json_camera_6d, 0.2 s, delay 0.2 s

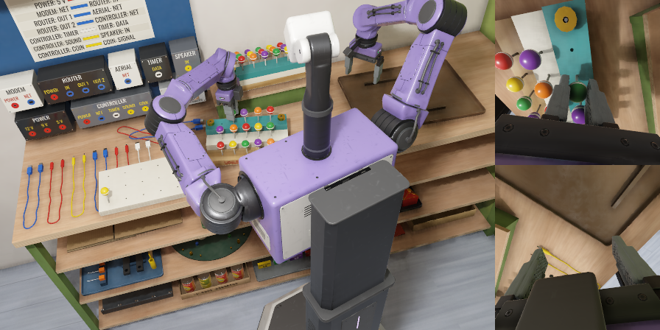R 390 -307 1595, 9 68 73, 80 39 -46, 94. L -51 -174 1596, 11 67 74, 34 -72 60, 24. Base. Camera 1159, -9 -68 -73
{"right": {"position": [0.390, -0.307, 1.595], "rotation": [0.599, -0.619, 0.507, 0.795, 0.389, -0.464], "gripper": 0.094}, "left": {"position": [-0.051, -0.174, 1.596], "rotation": [-0.933, -0.183, 0.310, 0.341, -0.723, 0.601], "gripper": 0.024}, "base": [0.000, 0.000, 0.000]}

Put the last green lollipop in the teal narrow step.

{"right": {"position": [0.390, -0.308, 1.595], "rotation": [0.600, -0.619, 0.507, 0.795, 0.391, -0.464], "gripper": 0.094}, "left": {"position": [-0.051, -0.174, 1.596], "rotation": [-0.933, -0.183, 0.310, 0.341, -0.723, 0.601], "gripper": 0.038}, "base": [0.000, 0.000, 0.000]}
